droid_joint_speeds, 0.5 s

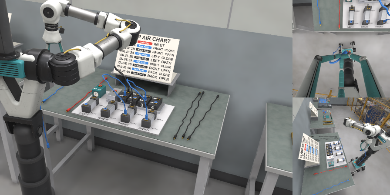R joints 99 30 -71 126 -74 99 47, 295 -8 1214, 7 11 -99, -62 -77 -13, 0, tips 0 -6 200, 3 3 198, -6 5 201. Torso joints 456. Base. Camera -934 -678 1803, 86 14 -48, 18 -98 5

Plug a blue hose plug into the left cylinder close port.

[-0.46, 0.43, -0.09, 0.15, -0.25, -0.06, -1.04, 0.92, 0.000, -0.018, 0.010, 0.022, 0.013, 0.014, -0.022, 0.014, 0.016, 0.000, 0.000, 0.000, 0.000]
